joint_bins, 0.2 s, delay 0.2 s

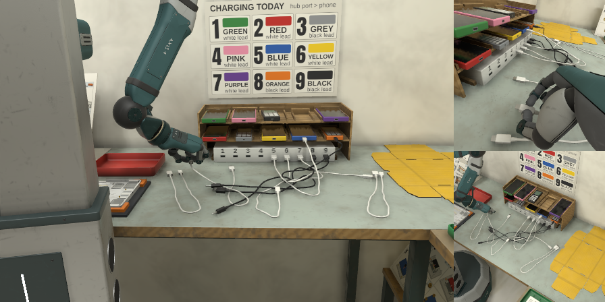R joints 67 82 131 -80 47, 228 -307 858, 53 -12 -84, -22 -97 0, 2, tips 18 34 106, 19 57 108, 7 45 63. Torso joints 847. Base. Camera -742 -263 1178, 95 -14 -29, -15 -99 -3

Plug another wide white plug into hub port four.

132 128 137 121 123 0 128 128 128 128 128 128 128 128 128 128 128 128 128
